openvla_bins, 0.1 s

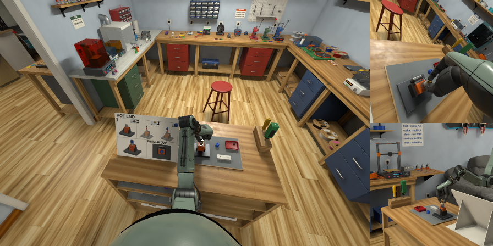R 109 105 921, 0 70 71, 87 -35 35, 3, tips 19 41 148, 22 71 150, 8 54 76, -13 51 67. Base. Camera 865, 0 -70 -71

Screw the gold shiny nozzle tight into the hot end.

128 128 128 128 128 128 13 128 127 128 128 130 128 128 128 128 128 128 128 128 128 128
